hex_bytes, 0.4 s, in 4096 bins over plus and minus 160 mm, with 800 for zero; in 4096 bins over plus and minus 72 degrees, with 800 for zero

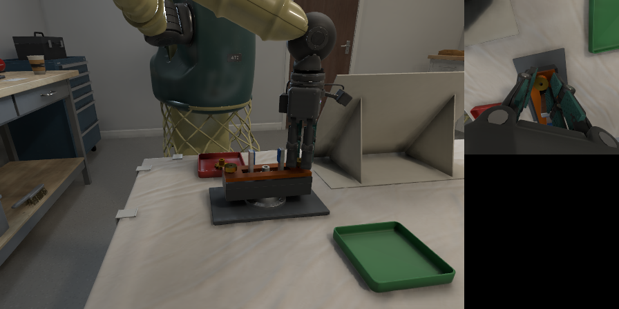R 142 226 548, 0 100 0, -35 0 -94, 28. Base. Camera 334, 0 37 93, 100 1 0

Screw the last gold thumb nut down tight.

7FF7F78058008007FBE2B800800800
